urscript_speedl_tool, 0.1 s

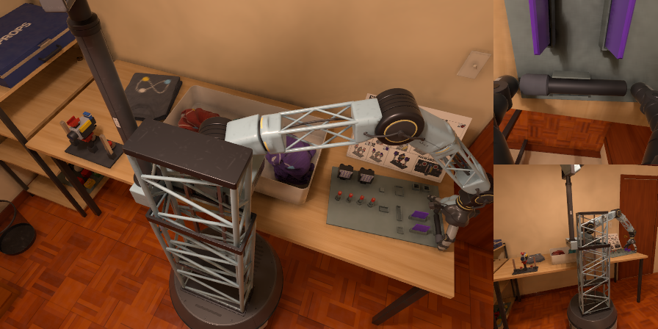R 760 1145 573, 0 100 1, 24 -1 97, 136, tips 0 -81 176, 30 124 157, 0 78 178, -30 124 157. Base. Camera 1181, 0 79 61, 100 0 0

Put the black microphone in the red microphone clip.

speedl(in_tool([0.004, -0.004, 0.004, 0.00, 0.00, 0.00]), a=5)
rq_move(44)
set_thumb([0.000, 0.018, 0.000])
set_index([0.000, 0.000, 0.000])
set_middle([0.000, -0.025, 0.000])
set_ring([0.000, 0.000, 0.000])
set_base([0.000, 0.000, 0.00])
